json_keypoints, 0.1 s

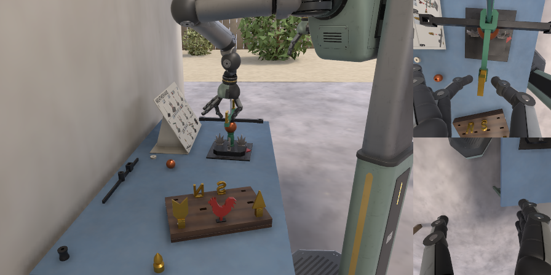R 460 -372 433, 0 0 -100, 76 65 0, 126, tips 0 -75 145, 23 74 147, 0 74 147, -23 74 147. L 467 163 216, 15 -6 -99, -79 -61 -8, 33, tips 0 26 145, 23 -103 129, 0 -25 146, -23 -99 132. Base. Camera -440 1050 609, 71 -60 -36, -65 -76 -2
{"right": {"points": [459.7, -371.7, 553.4, 403.8, -419.1, 433.6, 515.4, -324.8, 433.3], "thumb": [0.0, -75.3, 145.1], "index": [23.0, 73.6, 146.7], "middle": [0.0, 73.6, 146.7], "ring": [-23.0, 73.7, 146.7]}, "left": {"points": [448.6, 170.6, 333.9, 446.0, 146.8, 213.3, 488.0, 179.5, 217.7], "thumb": [0.0, 26.2, 144.6], "index": [23.0, -102.5, 129.1], "middle": [0.0, -25.0, 146.1], "ring": [-23.0, -98.9, 132.4]}, "base": [0.0, 0.0, 0.000]}

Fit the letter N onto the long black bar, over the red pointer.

{"right": {"points": [459.8, -371.7, 553.3, 403.9, -419.1, 433.5, 515.5, -324.8, 433.2]}, "left": {"points": [446.9, 171.1, 338.1, 444.4, 147.4, 217.6, 486.2, 180.0, 222.0], "thumb": [0.0, 26.4, 144.5], "index": [23.0, -102.9, 128.7], "middle": [0.0, -25.1, 146.0], "ring": [-23.0, -102.4, 129.0]}, "base": [0.1, -0.1, 0.000]}
